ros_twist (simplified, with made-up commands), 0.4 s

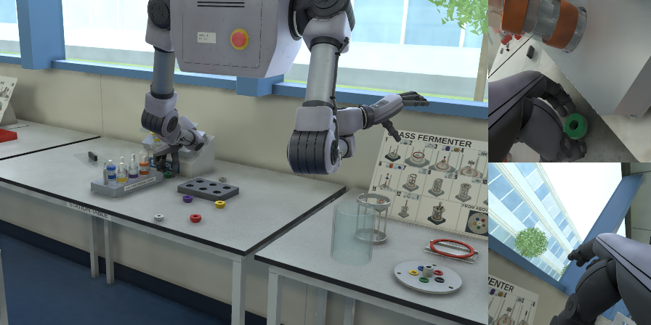R 323 -379 1152, 61 -62 -50, 35 -35 87, 96, tips 15 -12 123, 26 105 124, 5 106 125, -16 106 122, -40 102 103. L 444 521 823, 0 0 -100, -26 -97 0, 45, tips 15 -17 124, 23 -77 125, 5 -77 125, -11 -40 66, -27 -38 59. Base. Camera -1190 -620 1425, 86 43 -27, 45 -89 3

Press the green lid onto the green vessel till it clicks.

right_twist: {linear: {x: 0.000, y: 0.000, z: 0.000}, angular: {x: 0.00, y: 0.00, z: 0.00}}
right_gripper: {position: 0.096}
right_thumb: {thumb_x: 0.000, thumb_y: 0.000, thumb_z: 0.000}
right_index: {index_x: 0.000, index_y: 0.000, index_z: 0.000}
right_middle: {middle_x: 0.000, middle_y: 0.000, middle_z: 0.000}
right_ring: {ring_x: 0.000, ring_y: 0.000, ring_z: 0.000}
right_little: {little_x: 0.000, little_y: 0.000, little_z: 0.000}
left_twist: {linear: {x: 0.000, y: 0.000, z: -0.009}, angular: {x: 0.00, y: 0.00, z: 0.00}}
left_gripper: {position: 0.046}
left_thumb: {thumb_x: 0.000, thumb_y: 0.000, thumb_z: 0.000}
left_index: {index_x: 0.000, index_y: 0.000, index_z: 0.000}
left_middle: {middle_x: 0.000, middle_y: 0.000, middle_z: 0.000}
left_ring: {ring_x: 0.000, ring_y: 0.000, ring_z: 0.000}
left_little: {little_x: 0.000, little_y: 0.000, little_z: 0.000}
cmd_vel: {linear: {x: 0.000, y: 0.000}, angular: {z: 0.000}}
